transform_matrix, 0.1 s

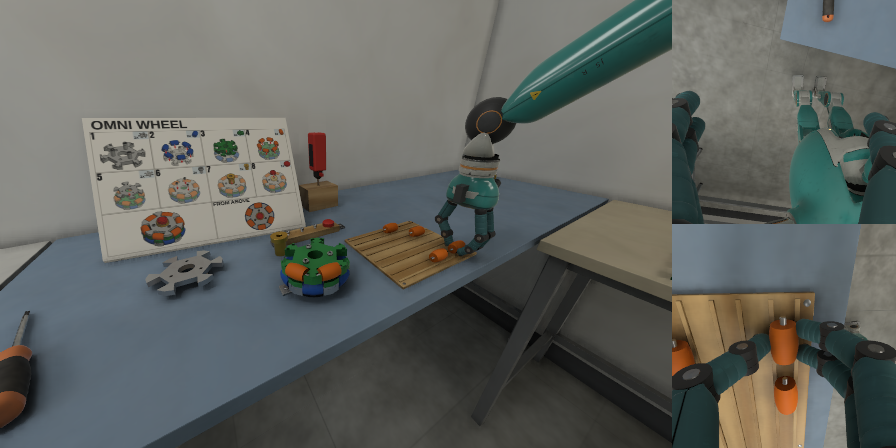R 326 -519 26, 0 0 -100, -99 14 0, 18, tips 0 -18 145, 12 17 146, -12 16 147. L 361 239 452, 0 0 -100, 0 -100 0, 126, tips 0 75 145, 12 -74 147, -12 -74 147. Base. Head -40 26. Camera 179 -59 269, 69 -58 -43, -64 -77 0
right matrix: -0.138 -0.990 -0.004 0.326 -0.990 0.138 -0.002 -0.519 0.002 0.004 -1.000 0.026; gripper: 0.018; thumb: 0.000 -0.018 0.145; index: 0.012 0.017 0.146; middle: -0.012 0.016 0.147
left matrix: 1.000 0.001 0.000 0.361 0.001 -1.000 0.000 0.239 0.000 0.000 -1.000 0.452; gripper: 0.126; thumb: 0.000 0.075 0.145; index: 0.012 -0.074 0.147; middle: -0.012 -0.074 0.147
base: 0.000 0.000 0.000
head: -0.699 0.448

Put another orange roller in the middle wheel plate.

right matrix: -0.138 -0.990 -0.004 0.327 -0.990 0.138 -0.002 -0.518 0.002 0.004 -1.000 0.033; gripper: 0.003; thumb: 0.000 -0.008 0.142; index: 0.012 0.009 0.144; middle: -0.012 0.008 0.144
left matrix: 1.000 0.001 0.000 0.361 0.001 -1.000 0.000 0.239 0.000 0.000 -1.000 0.453
